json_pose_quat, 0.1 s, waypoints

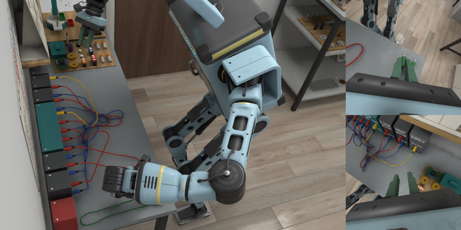R 482 -274 182, 38 34 -86, 67 -74 0, 23. L 384 358 53, -64 -18 -75, -27 96 0, 11. Base. Camera 668 963 1110, -32 -62 -72, -94 33 13
{"right": {"position": [0.482, -0.274, 0.182], "rotation": [0.094, -0.900, -0.347, -0.247], "gripper": 0.023}, "left": {"position": [0.384, 0.358, 0.053], "rotation": [0.349, 0.129, -0.927, 0.046], "gripper": 0.011}, "base": [0.000, 0.000, 0.000]}

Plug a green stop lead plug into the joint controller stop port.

{"right": {"position": [0.482, -0.275, 0.182]}, "left": {"position": [0.407, 0.308, 0.085], "rotation": [0.311, 0.355, -0.867, 0.159], "gripper": 0.000}}
